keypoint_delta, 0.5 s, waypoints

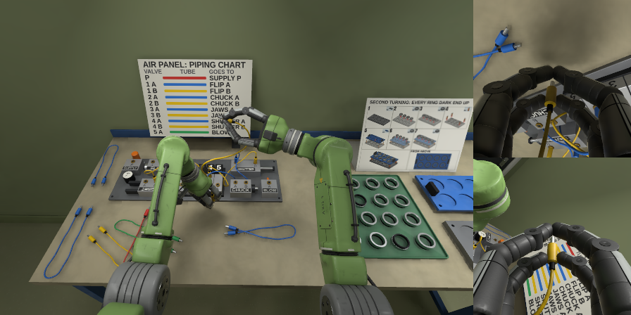R -17 356 475, -90 -5 42, 30 -79 54, 0, tips 18 -5 147, 18 6 148, -18 12 147, -18 -13 147. L -91 652 435, 28 96 6, -78 19 59, 0, tips 18 7 146, 18 -6 146, -18 -13 147, -18 10 147. Base. Head 0 46. Camera 746, 0 72 70, 100 0 0

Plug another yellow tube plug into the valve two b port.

R510520508529565534512557520t500506497i500490495m500491497r500509497 L468478492482499530486502536t500496498i500505497m500509497r500492497 B500500500
